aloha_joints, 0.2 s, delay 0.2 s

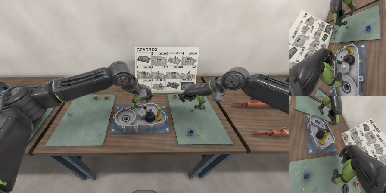R joints 86 62 -86 105 94 -54 -9, 490 -218 118, 0 0 -100, 64 77 0, 30, tips 15 16 107, 16 78 107, 6 43 74, -10 40 66, -21 39 59. L joints 83 28 -80 101 72 -71 23, 484 14 122, -5 11 -99, -65 75 12, 30, tips 16 -16 107, 16 -78 108, 6 -43 74, -10 -40 66, -21 -39 59. Torso joints 332. Base. Head 0 43. Camera 106 -1 538, 73 0 -68, 0 -100 0
[1.454, 0.490, -1.396, 1.761, 1.256, -1.234, 0.408, 0.31, 0.016, -0.016, 0.107, 0.016, -0.078, 0.108, 0.006, -0.043, 0.074, -0.010, -0.040, 0.066, -0.021, -0.039, 0.059, 1.494, 1.089, -1.495, 1.837, 1.636, -0.947, -0.163, 0.31, 0.015, 0.016, 0.107, 0.016, 0.078, 0.107, 0.006, 0.043, 0.074, -0.010, 0.040, 0.066, -0.021, 0.039, 0.059, 0.332, 0.000, 0.000, 0.000, -0.001, 0.751]

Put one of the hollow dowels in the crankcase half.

[1.457, 0.532, -1.398, 1.787, 1.256, -1.225, 0.426, 0.30, 0.016, -0.017, 0.107, 0.016, -0.076, 0.107, 0.006, -0.043, 0.073, -0.010, -0.040, 0.065, -0.021, -0.039, 0.059, 1.494, 1.092, -1.497, 1.828, 1.621, -0.946, -0.140, 0.31, 0.015, 0.016, 0.107, 0.016, 0.077, 0.107, 0.006, 0.043, 0.074, -0.010, 0.040, 0.066, -0.021, 0.039, 0.060, 0.331, 0.000, 0.000, 0.000, 0.001, 0.751]
